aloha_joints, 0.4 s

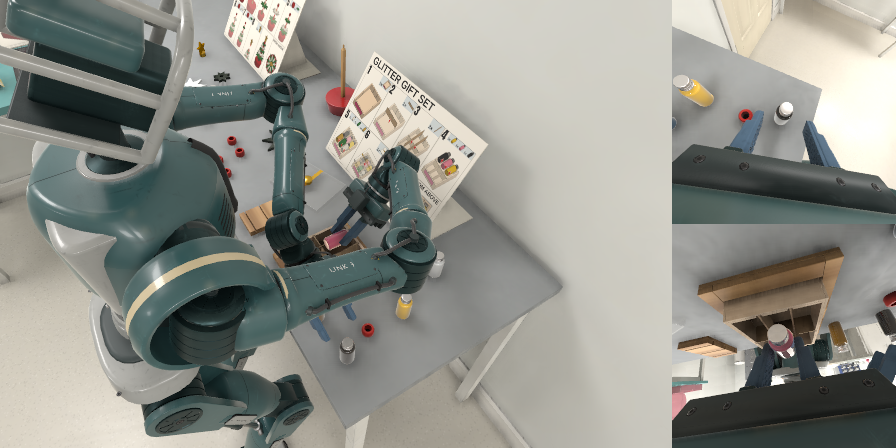R joints 74 6 -94 61 -64 103 -123, 376 -6 76, -71 0 -71, 0 -100 0, 29. L joints 81 -2 -108 114 -139 49 -124, 251 -199 95, 12 -65 -75, -98 -18 1, 56. Torso joints 400. Base. Camera 55 -528 868, 32 54 -78, 86 -51 0
[1.412, -0.033, -1.884, 1.998, -2.431, 0.863, -2.170, 0.51, 1.298, 0.104, -1.637, 1.073, -1.111, 1.799, -2.140, 0.26, 0.400, 0.000, 0.000, 0.000]

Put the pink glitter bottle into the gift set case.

[1.411, -0.033, -1.884, 1.998, -2.432, 0.863, -2.170, 0.51, 1.283, 0.101, -1.644, 1.060, -1.123, 1.789, -2.154, 0.22, 0.400, 0.000, 0.000, 0.000]
